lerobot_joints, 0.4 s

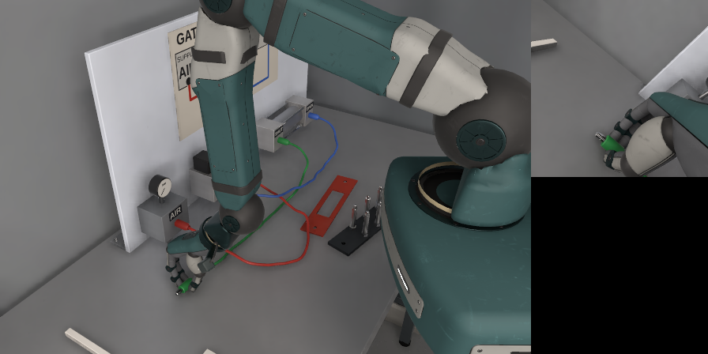R joints 26 65 121 -43 8, 465 -180 13, 6 7 -100, 84 -54 1, 12, tips 15 34 123, 21 60 125, 4 61 124. Torso joints 860. Base. Camera 306 497 713, 1 -83 -55, -100 -1 0
{"j1.pos": 26.5, "j2.pos": 64.7, "j3.pos": 121.0, "j4.pos": -43.5, "j5.pos": 8.2, "grip.pos": 12, "thumb_x.pos": 15.0, "thumb_y.pos": 33.7, "thumb_z.pos": 123.1, "index_x.pos": 21.1, "index_y.pos": 60.1, "index_z.pos": 124.7, "middle_x.pos": 4.1, "middle_y.pos": 60.8, "middle_z.pos": 123.6, "t1.pos": 859.7, "forward.pos": 0.0, "left.pos": 0.0, "turn_left.pos": 0.0}

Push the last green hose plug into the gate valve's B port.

{"j1.pos": 26.3, "j2.pos": 65.2, "j3.pos": 120.6, "j4.pos": -43.5, "j5.pos": 8.3, "grip.pos": 0, "thumb_x.pos": 18.9, "thumb_y.pos": 59.2, "thumb_z.pos": 112.3, "index_x.pos": 20.3, "index_y.pos": 41.8, "index_z.pos": 116.8, "middle_x.pos": 4.1, "middle_y.pos": 53.7, "middle_z.pos": 121.5, "t1.pos": 859.3, "forward.pos": 0.2, "left.pos": 0.0, "turn_left.pos": 0.0}
